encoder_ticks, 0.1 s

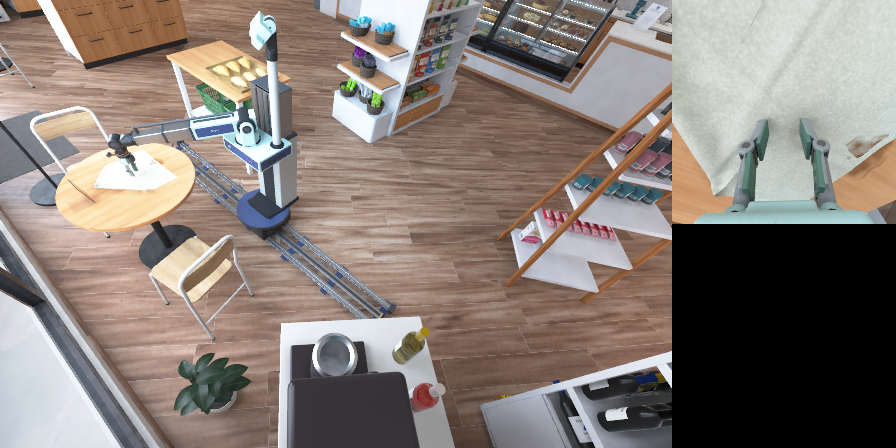R joints 33 84 130 135 -1 -85 18, 651 -397 28, -1 -1 -100, -78 -63 2, 40. Torso joints 586. Base. Camera 1005 1376 1411, -53 -33 -78, -64 76 11
2425,3009,130,135,2038,1084,2255,40,586,0,0,2048

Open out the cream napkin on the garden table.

2425,2997,130,135,2039,1098,2254,40,586,0,0,2048
